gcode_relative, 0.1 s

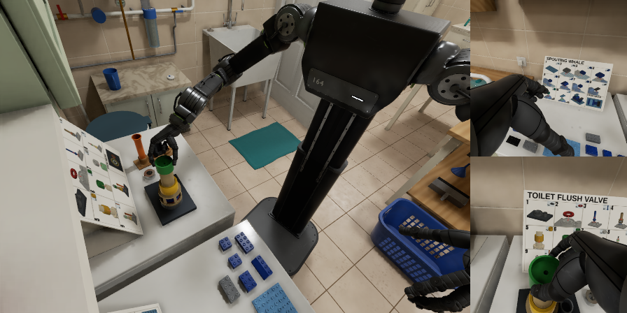R 529 -283 1071, 36 46 -82, 79 -62 0, 29, tips 14 11 104, 12 67 105, 5 38 53, -9 36 47, -18 35 43. L 462 281 1257, 22 -61 -77, -94 -34 1, 81, tips 13 10 103, 18 -89 104, 3 -90 105, -11 -90 102, -24 -88 86. Base. Camera 750 148 1581, -56 -42 -71, -67 74 9

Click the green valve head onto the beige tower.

T1 G91 G1 X0.1 Y0.1 Z-2.5 A0.0 B0.0 C0.0 S14.7
